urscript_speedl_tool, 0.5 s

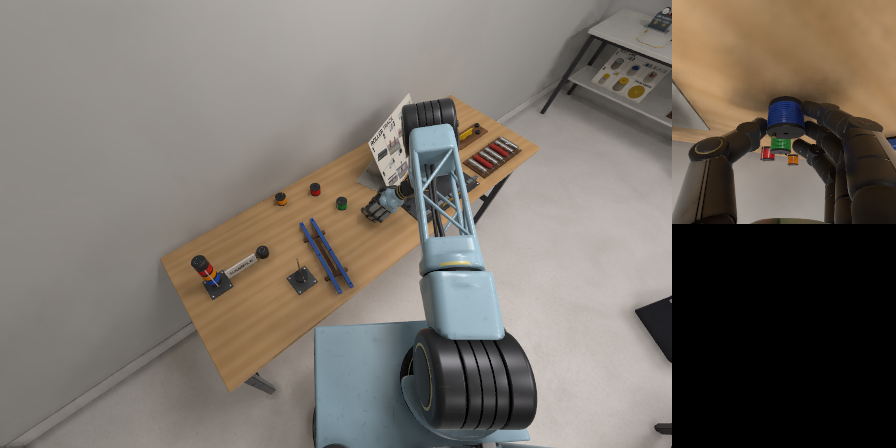R 156 1073 801, -57 80 17, -30 -1 -96, 43, tips 0 -32 176, 30 29 178, 0 35 178, -30 24 176. Base. Camera 1894, 0 83 56, 100 0 0

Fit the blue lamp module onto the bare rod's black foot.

speedl(in_tool([-0.066, 0.021, -0.076, 0.19, 0.00, 0.26]), a=5)
rq_move(208)
set_thumb([0.000, -0.007, 0.001])
set_index([0.000, 0.003, 0.002])
set_middle([0.000, 0.002, 0.001])
set_ring([0.000, 0.004, 0.002])
set_base([0.000, 0.000, 0.000])
